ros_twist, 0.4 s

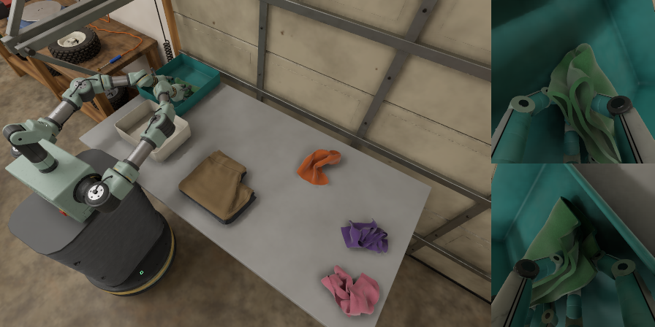R 788 -8 861, 71 10 -70, -69 -12 -72, 17, tips 0 -15 149, 13 11 147, -14 10 147. L 808 99 856, 70 -12 -70, 69 -13 71, 16, tips 0 14 149, 13 -11 147, -13 -11 147. Base. Camera -98 -925 1959, 48 28 -83, 50 -87 0

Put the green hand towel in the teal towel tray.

right_twist: {linear: {x: -0.012, y: 0.003, z: -0.013}, angular: {x: 0.00, y: 0.05, z: -0.02}}
right_gripper: {position: 0.002}
right_thumb: {thumb_x: 0.000, thumb_y: 0.000, thumb_z: 0.000}
right_index: {index_x: 0.000, index_y: 0.000, index_z: 0.000}
right_middle: {middle_x: 0.000, middle_y: 0.000, middle_z: 0.000}
left_twist: {linear: {x: -0.016, y: 0.001, z: -0.014}, angular: {x: 0.00, y: 0.06, z: 0.00}}
left_gripper: {position: 0.001}
left_thumb: {thumb_x: 0.000, thumb_y: 0.000, thumb_z: 0.000}
left_index: {index_x: 0.000, index_y: 0.000, index_z: 0.000}
left_middle: {middle_x: 0.000, middle_y: 0.000, middle_z: 0.000}
cmd_vel: {linear: {x: 0.000, y: 0.000}, angular: {z: 0.000}}
